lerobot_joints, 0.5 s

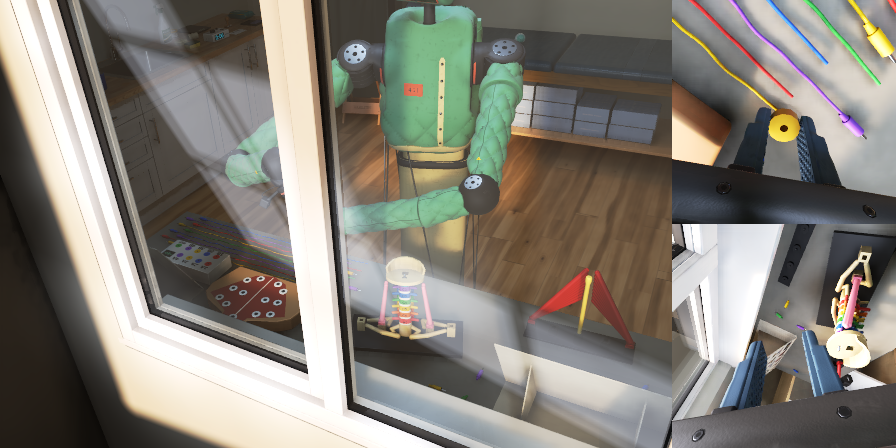R joints 50 44 -37 104 75 -86 115, 829 -235 1196, 25 45 -85, -90 -22 -38, 34. L joints 68 -2 -108 89 67 -74 111, 546 -294 837, 0 0 -100, -23 97 0, 25. Torso joints 861. Base. Camera 2169 186 2097, -82 -22 -53, -22 97 -7
{"right_j1.pos": 50.3, "right_j2.pos": 43.8, "right_j3.pos": -37.4, "right_j4.pos": 104.3, "right_j5.pos": 75.4, "right_j6.pos": -86.4, "right_j7.pos": 115.4, "right_grip.pos": 31, "left_j1.pos": 68.4, "left_j2.pos": -2.2, "left_j3.pos": -107.6, "left_j4.pos": 89.2, "left_j5.pos": 67.3, "left_j6.pos": -74.0, "left_j7.pos": 111.1, "left_grip.pos": 23, "t1.pos": 860.6, "forward.pos": 0.0, "left.pos": 0.0, "turn_left.pos": 0.0}

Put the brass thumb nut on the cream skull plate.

{"right_j1.pos": 50.3, "right_j2.pos": 43.8, "right_j3.pos": -37.4, "right_j4.pos": 104.3, "right_j5.pos": 75.4, "right_j6.pos": -86.4, "right_j7.pos": 115.4, "right_grip.pos": 31, "left_j1.pos": 68.9, "left_j2.pos": -1.7, "left_j3.pos": -107.1, "left_j4.pos": 89.8, "left_j5.pos": 67.8, "left_j6.pos": -74.6, "left_j7.pos": 111.5, "left_grip.pos": 0, "t1.pos": 860.8, "forward.pos": 0.0, "left.pos": 0.0, "turn_left.pos": 0.0}
